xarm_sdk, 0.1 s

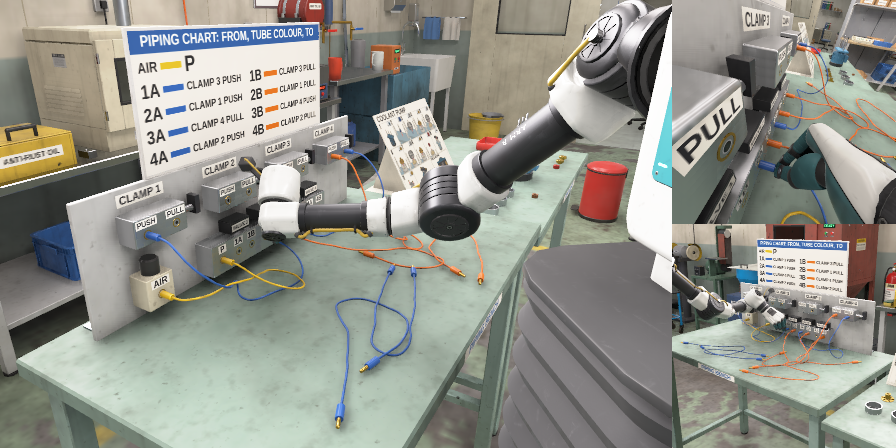R 420 -672 61, 34 -32 -88, -69 -73 0, 0, tips 15 42 125, 17 51 126, 6 45 63, -10 43 56, -22 42 51. Base. Camera 433 385 528, -12 -92 -38, -99 13 1
arm.set_servo_cartesian([420.4, -672.3, 60.7, 179.9, -27.9, -43.5])
arm.set_gripper_position(0)
arm.move_thumb(15.0, 42.3, 125.3)
arm.move_index(16.7, 51.3, 125.6)
arm.move_middle(6.0, 44.8, 63.1)
arm.move_ring(-9.9, 42.7, 55.9)
arm.move_little(-21.8, 42.1, 50.8)
base.move(0.0, 0.0, 0.0)

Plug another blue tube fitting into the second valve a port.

arm.set_servo_cartesian([419.3, -670.4, 58.4, 180.1, -28.0, -43.5])
arm.move_thumb(18.1, 73.9, 110.3)
arm.move_index(22.7, 19.8, 108.4)
arm.move_middle(6.0, 44.9, 63.1)
arm.move_ring(-10.0, 43.0, 55.7)
arm.move_little(-21.4, 41.8, 51.3)
